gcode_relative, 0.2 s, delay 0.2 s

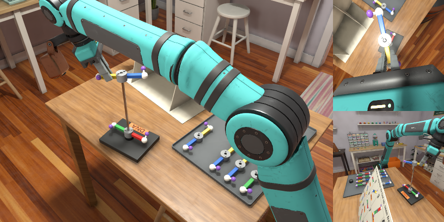R 804 239 1034, -18 -32 -93, -88 48 0, 11. Camera 107 462 1524, 64 -39 -66, -52 -86 0

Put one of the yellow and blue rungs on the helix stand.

G91 G1 X0.6 Y0.3 Z-16.6 A0.0 B0.0 C0.0 S0.0
